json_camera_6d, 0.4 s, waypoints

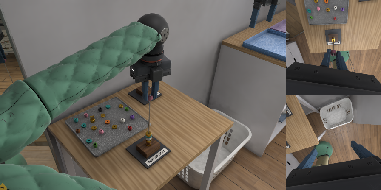R 478 -298 990, -1 80 60, 80 -35 49, 110. L 22 1 758, -1 80 59, 91 -25 34, 19. Base. Camera 712, 1 -80 -60
{"right": {"position": [0.478, -0.298, 0.990], "rotation": [-0.599, -0.482, 0.639, 0.800, -0.351, 0.486], "gripper": 0.110}, "left": {"position": [0.022, 0.001, 0.758], "rotation": [-0.422, -0.541, 0.727, 0.906, -0.246, 0.344], "gripper": 0.019}, "base": [0.000, 0.000, 0.000]}

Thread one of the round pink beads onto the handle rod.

{"right": {"position": [0.478, -0.298, 0.990], "rotation": [-0.599, -0.482, 0.639, 0.800, -0.350, 0.486], "gripper": 0.110}, "left": {"position": [0.022, 0.002, 0.758], "rotation": [-0.422, -0.541, 0.727, 0.907, -0.245, 0.343], "gripper": 0.034}, "base": [0.000, 0.000, 0.000]}
